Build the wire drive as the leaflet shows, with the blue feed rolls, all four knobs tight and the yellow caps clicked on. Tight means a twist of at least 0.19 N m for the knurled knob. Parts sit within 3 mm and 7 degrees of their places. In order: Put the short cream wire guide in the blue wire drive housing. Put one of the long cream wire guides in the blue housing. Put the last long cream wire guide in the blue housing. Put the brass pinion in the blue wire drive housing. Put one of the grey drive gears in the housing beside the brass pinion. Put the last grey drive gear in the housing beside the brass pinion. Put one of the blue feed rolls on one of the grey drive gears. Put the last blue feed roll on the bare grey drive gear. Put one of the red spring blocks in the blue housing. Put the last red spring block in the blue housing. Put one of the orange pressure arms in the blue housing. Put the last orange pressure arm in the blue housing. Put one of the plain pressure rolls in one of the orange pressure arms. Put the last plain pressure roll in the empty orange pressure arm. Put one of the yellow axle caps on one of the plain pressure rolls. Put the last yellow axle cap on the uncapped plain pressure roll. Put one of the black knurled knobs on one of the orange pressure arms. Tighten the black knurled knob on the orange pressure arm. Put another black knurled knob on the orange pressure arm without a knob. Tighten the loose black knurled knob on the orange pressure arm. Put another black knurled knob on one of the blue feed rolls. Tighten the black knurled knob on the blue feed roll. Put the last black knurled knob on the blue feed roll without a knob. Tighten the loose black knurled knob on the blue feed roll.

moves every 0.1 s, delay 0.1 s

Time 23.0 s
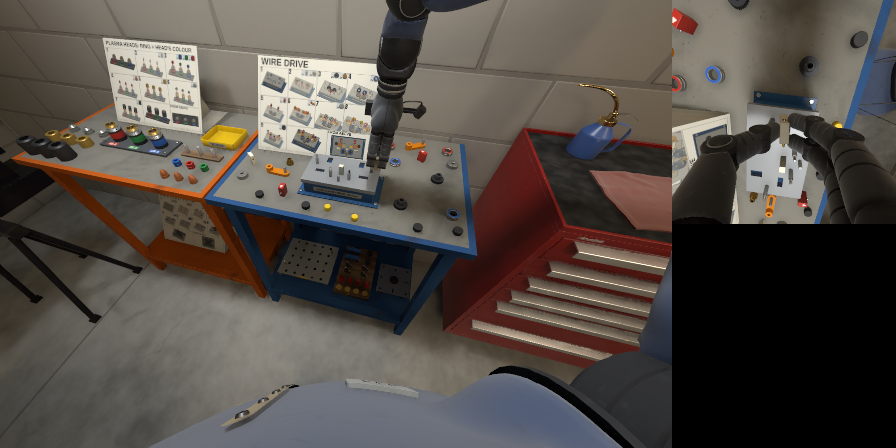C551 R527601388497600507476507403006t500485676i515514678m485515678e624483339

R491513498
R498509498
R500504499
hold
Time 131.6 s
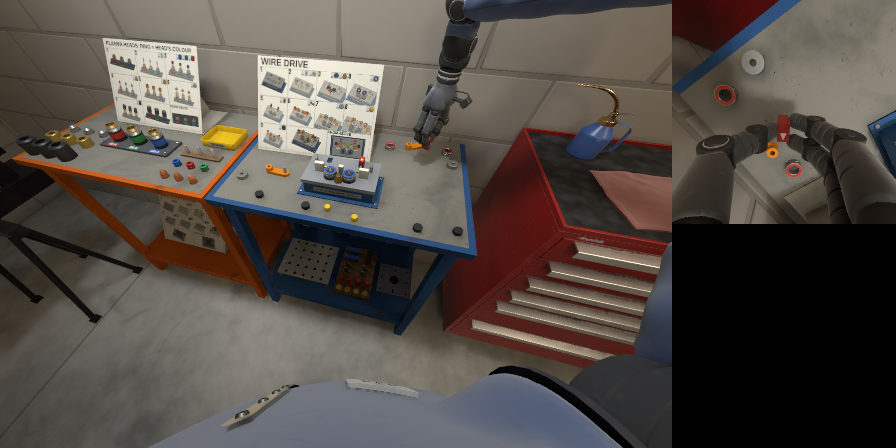C551 R577612430499600500422499438010t500482676i515515678m485514678e635499340

R466482492501476498500e480483505
R454480488501465498500e473479507
R443487485501457498500e469480509
R438496483501453498500
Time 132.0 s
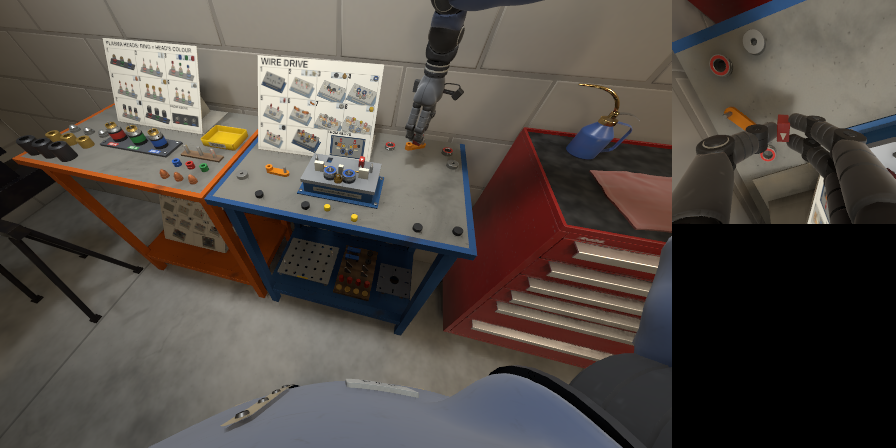C551 R567607428501600501440501420010t500482676i515515678m485514678e627491342

R436500481502451498500
R437500482502451499500e468487509
R438499482502451500500e470490509
R438499483503451500500e477503513
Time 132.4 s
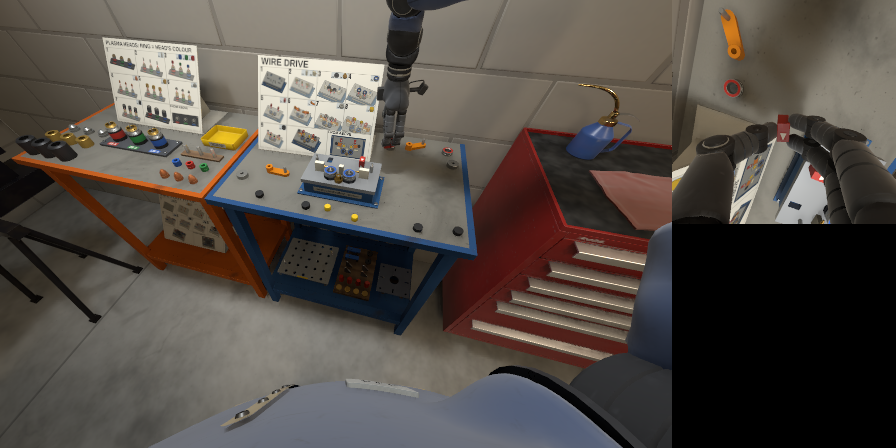C551 R539605421503600505514505401010t500482676i515515678m485514678e613484346

R438499484503451501500
R440500485502451501500
R444499486502456501500
R451499487502463502500
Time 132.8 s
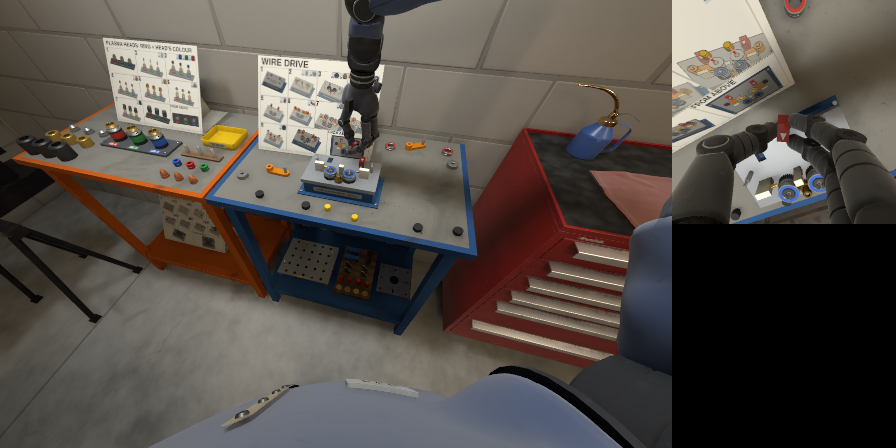C551 R513606414498600509576507435010t500482676i515515678m485514678e601482350

R465500490501474502500
R479501494501484502500e491501503
R490504497501493501500
R496505498500498501500
